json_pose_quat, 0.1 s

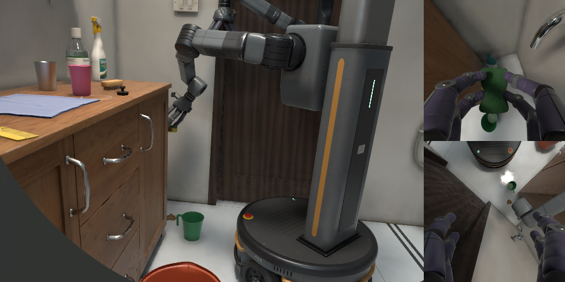R 653 -10 1016, 0 0 -100, 0 100 0, 151, tips 22 -87 176, 22 87 176, -22 87 176, -22 -87 176. L 770 243 578, 39 44 -81, 53 -83 -20, 33, tips 22 27 176, 22 -26 176, -22 -27 176, -22 27 176. Camera -724 1135 993, 75 -60 -28, -61 -79 5
{"right": {"position": [0.653, -0.010, 1.016], "rotation": [0.000, 0.000, 1.000, -0.001], "gripper": 0.151, "thumb": [0.022, -0.087, 0.176], "index": [0.022, 0.087, 0.176], "middle": [-0.022, 0.087, 0.176], "ring": [-0.022, -0.087, 0.176]}, "left": {"position": [0.770, 0.243, 0.578], "rotation": [0.173, -0.921, -0.237, -0.257], "gripper": 0.033, "thumb": [0.022, 0.027, 0.176], "index": [0.022, -0.026, 0.176], "middle": [-0.022, -0.027, 0.176], "ring": [-0.022, 0.027, 0.176]}}

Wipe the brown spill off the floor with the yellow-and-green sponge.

{"right": {"position": [0.653, -0.011, 1.016]}, "left": {"position": [0.775, 0.229, 0.526], "rotation": [0.163, -0.915, -0.251, -0.272], "gripper": 0.034, "index": [0.022, -0.027, 0.176], "middle": [-0.022, -0.018, 0.174], "ring": [-0.022, 0.017, 0.173]}}
